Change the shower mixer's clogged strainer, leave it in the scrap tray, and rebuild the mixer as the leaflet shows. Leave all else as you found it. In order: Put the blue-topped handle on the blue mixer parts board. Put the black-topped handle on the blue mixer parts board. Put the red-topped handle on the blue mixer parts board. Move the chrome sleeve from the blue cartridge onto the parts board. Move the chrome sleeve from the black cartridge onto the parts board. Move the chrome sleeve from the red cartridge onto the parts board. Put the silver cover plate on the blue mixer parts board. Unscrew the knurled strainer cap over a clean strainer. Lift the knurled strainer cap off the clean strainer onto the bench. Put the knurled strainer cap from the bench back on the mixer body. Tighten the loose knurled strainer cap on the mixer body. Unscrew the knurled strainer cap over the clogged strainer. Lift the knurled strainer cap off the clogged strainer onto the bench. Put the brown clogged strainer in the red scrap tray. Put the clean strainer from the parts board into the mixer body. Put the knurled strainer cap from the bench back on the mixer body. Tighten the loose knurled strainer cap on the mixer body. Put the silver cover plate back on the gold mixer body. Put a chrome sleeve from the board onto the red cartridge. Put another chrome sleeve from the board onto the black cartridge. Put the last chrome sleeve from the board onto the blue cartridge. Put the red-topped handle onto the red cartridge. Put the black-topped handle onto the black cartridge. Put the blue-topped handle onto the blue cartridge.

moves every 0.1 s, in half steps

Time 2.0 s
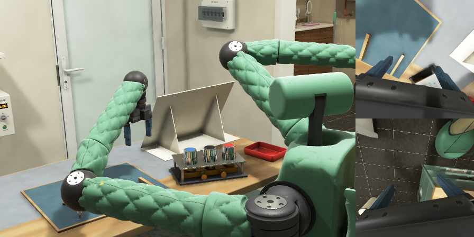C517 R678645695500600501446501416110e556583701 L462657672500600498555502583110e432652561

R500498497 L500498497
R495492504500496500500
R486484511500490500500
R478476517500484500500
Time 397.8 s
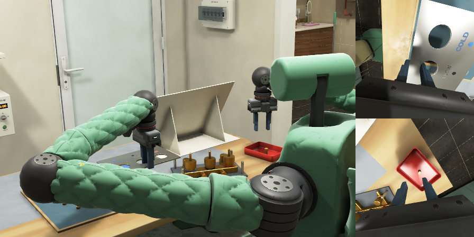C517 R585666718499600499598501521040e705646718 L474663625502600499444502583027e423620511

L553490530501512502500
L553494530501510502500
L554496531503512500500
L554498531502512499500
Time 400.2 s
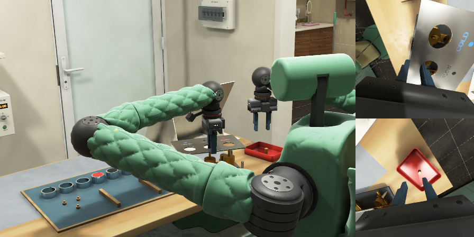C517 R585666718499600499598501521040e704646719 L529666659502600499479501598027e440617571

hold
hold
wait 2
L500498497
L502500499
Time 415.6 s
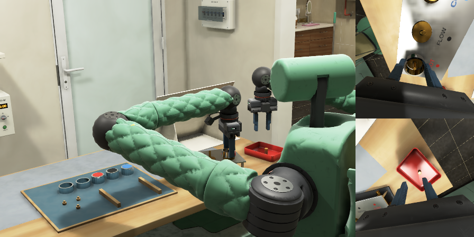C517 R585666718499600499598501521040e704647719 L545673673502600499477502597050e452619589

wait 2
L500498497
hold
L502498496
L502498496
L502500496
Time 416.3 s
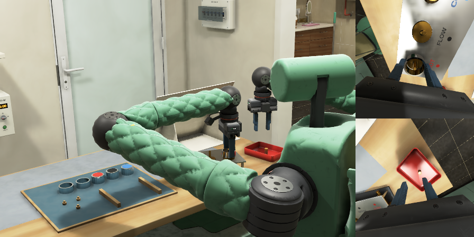C517 R585666718499600499598501521040e704647719 L546674673502600499477502597050e452619589

L502502496
hold
L500500497
L500502497
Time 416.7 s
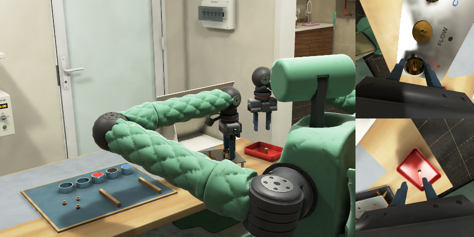C517 R585666718499600499598501521040e704647719 L546674673502600499477502597050e451619589

L500504497
L500504497
L500502497
L502502499
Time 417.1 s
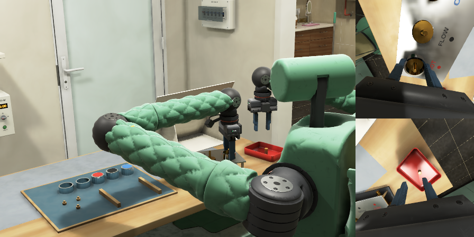C517 R585666718499600499598501521040e704647719 L546676673502600499477502597050e451620590

L500502497
L500502497
hold
L500498497
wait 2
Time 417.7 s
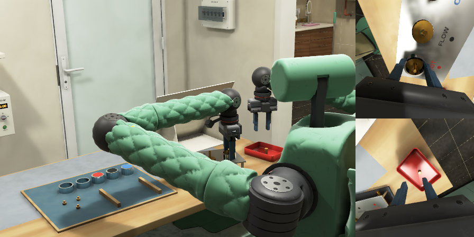C517 R585666718499600499598501521040e704647719 L546676673502600499477502597050e451620590

hold
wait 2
L500498497500500500519
hold
hold
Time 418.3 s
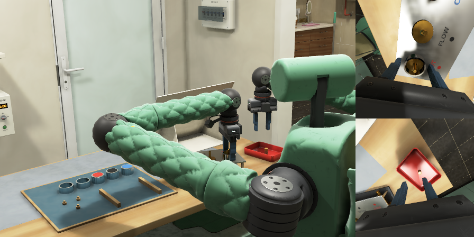C517 R585666718499600499598501521040e704647719 L546676673502600499477502597069e451620590

hold
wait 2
L500484497
L500472497
L502462496
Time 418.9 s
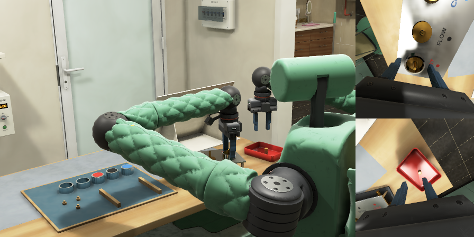C517 R585666718499600499598501521040e704647719 L546673673502600499477502597069e451619589

L502460496
L500454497
L496452498
L486450495
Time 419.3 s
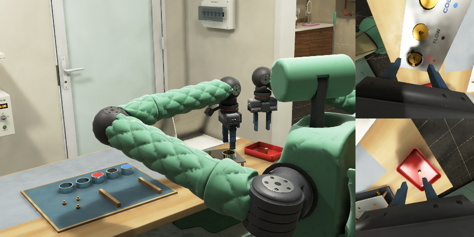C517 R585666718499600499598501521040e704647719 L545664673502600499477502597069e452614589

L473454491
L455468487
L441482482
L433492481
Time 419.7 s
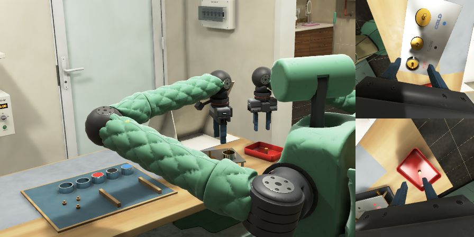C517 R585666718499600499598501521040e704647719 L535658670502600499477502597069e448612582

L428494482
L424498480
L421500475
L415498475
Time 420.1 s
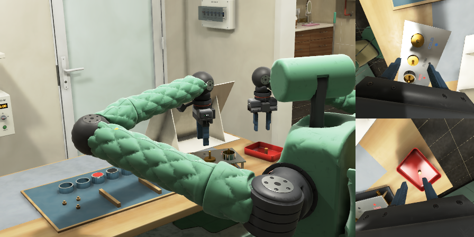C517 R585666718499600499598501521040e704647719 L519658666502600499477502597069e440615571

L415494477
L415496477e474508449
L413498476
L409498474
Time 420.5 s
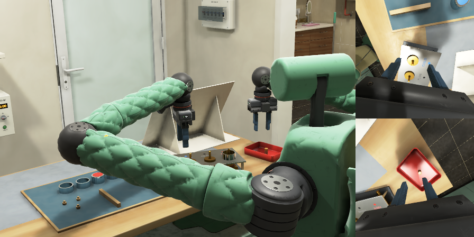C517 R585666718499600499598501521040e704646719 L500658662502600499477502597069e434616558

L408500475
L403500476
L402500477
L402500477
